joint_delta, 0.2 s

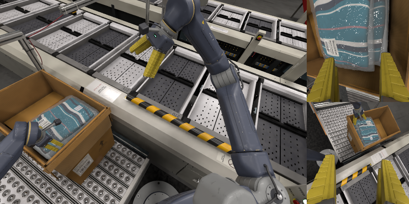R joints 102 14 -49 81 -117 123 -68, 563 46 641, 1 58 -81, 97 19 14, 110. L joints 87 81 -86 114 -138 97 -44, 523 551 264, 32 16 -94, -70 -62 -34, 110. Camera 124 141 1004, 55 -22 -81, -28 -96 7

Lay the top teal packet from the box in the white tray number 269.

R500499499499500500499500 L476500494494500467516500
